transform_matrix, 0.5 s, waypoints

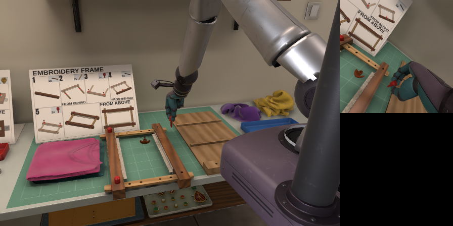R 633 72 104, 0 0 -100, 99 -11 0, 9, tips 15 33 123, 24 59 125, 6 55 125, -10 43 56, -22 42 51. Base. Camera -244 441 538, 85 -35 -40, -37 -93 2
matrix: 0.112 0.994 -0.003 0.633 0.994 -0.112 0.001 0.072 0.001 -0.003 -1.000 0.104; gripper: 0.009; thumb: 0.015 0.033 0.123; index: 0.024 0.059 0.125; middle: 0.006 0.055 0.125; ring: -0.010 0.043 0.056; little: -0.022 0.042 0.051
base: 0.000 0.000 0.000

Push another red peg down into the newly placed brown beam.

matrix: 0.112 0.994 0.001 0.694 0.994 -0.112 0.003 0.111 0.003 0.001 -1.000 0.087; gripper: 0.000; thumb: 0.017 0.047 0.119; index: 0.022 0.048 0.122; middle: 0.006 0.050 0.123; little: -0.021 0.041 0.051
